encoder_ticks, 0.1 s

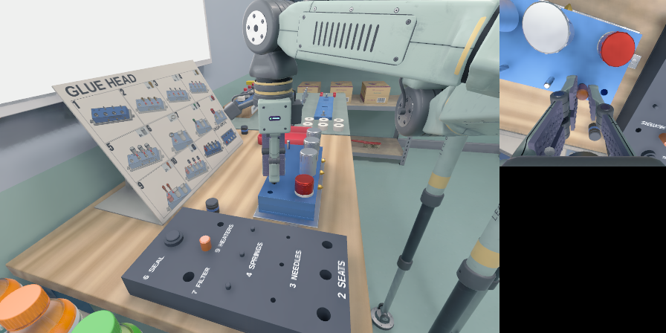R joints -100 107 70 124 -115 -96 135, 527 197 41, 0 0 -100, -27 96 0, 13. Torso joints 588. Base. Camera 434 593 277, 30 -82 -48, -95 -31 -6
911,3261,2839,3463,735,951,3588,13,588,0,0,2048

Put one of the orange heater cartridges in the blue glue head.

911,3256,2845,3468,743,954,3586,7,588,0,0,2048
